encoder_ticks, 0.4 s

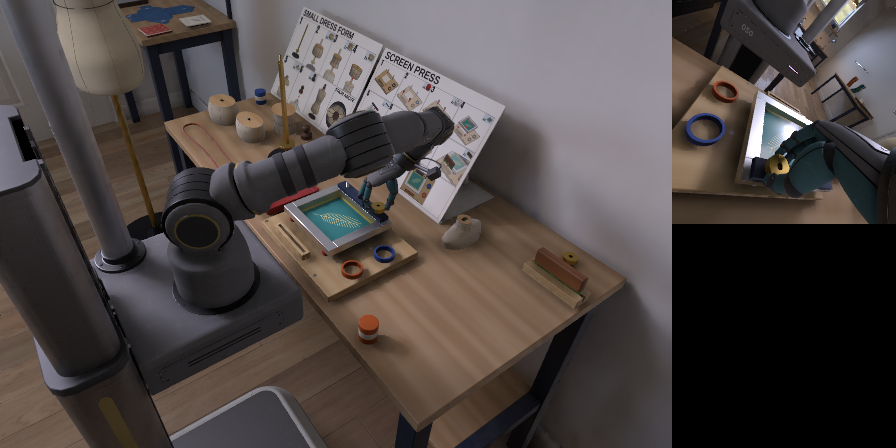R joints 27 68 53 70 -23 89 -129, 467 66 79, 0 0 -100, -87 50 0, 24, tips 14 21 105, 18 57 105, 3 58 105. Torso joints 529. Base. Camera -99 -613 762, 42 64 -64, 83 -56 0
2355,2819,2651,2847,1786,3062,581,24,14,21,105,18,57,105,3,58,105,529,0,0,2048

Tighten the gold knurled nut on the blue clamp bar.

2559,2678,2651,3148,1977,2623,950,8,14,38,100,17,46,103,3,52,104,529,0,0,2048
